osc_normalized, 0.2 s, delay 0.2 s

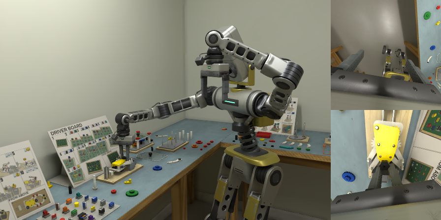R 540 -346 79, -2 -2 -100, 74 -67 0, 21. L 399 235 464, 0 0 -100, 0 -100 0, 110. Base. Camera 1119 1126 629, -49 -85 -19, -87 50 -2

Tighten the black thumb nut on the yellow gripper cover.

[0.000, 0.006, 0.000, 0.005, 0.008, -0.226, 1.00, 0.000, 0.000, 0.000, 0.000, 0.000, 0.000, -1.00, 0.000, 0.000, 0.000]
